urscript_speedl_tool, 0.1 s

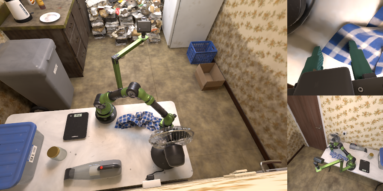R 194 1066 372, 0 100 0, -83 0 56, 48. Camera 1819, 2 84 55, 100 -3 0

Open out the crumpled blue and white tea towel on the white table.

speedl(in_tool([0.000, 0.000, 0.000, 0.00, 0.00, 0.00]), a=5)
rq_move(152)
